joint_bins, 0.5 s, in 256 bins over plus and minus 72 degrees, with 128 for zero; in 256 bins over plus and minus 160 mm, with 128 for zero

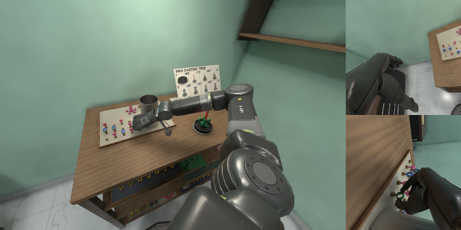R joints 100 74 -116 110 75 -18 -44, 522 -310 42, 61 -17 -77, 27 96 0, 9, tips 15 30 125, 15 64 126, 7 44 74, -10 40 66, -22 39 60. L joints 139 20 -67 88 97 -116 71, 367 50 510, 0 1 -100, -100 0 0, 96, tips 15 12 123, 21 -106 124, 4 -106 125, -13 -107 122, -28 -104 102. Torso joints 251. Head -49 37. Camera 96 -68 531, 48 -60 -64, -75 -66 6

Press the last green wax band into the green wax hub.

131 129 129 129 131 125 126 0 129 130 127 128 125 127 128 128 126 128 128 126 129 128 126 128 128 128 128 128 128 128 255 128 128 128 128 128 128 128 128 128 128 128 128 128 128 128 128 128 128
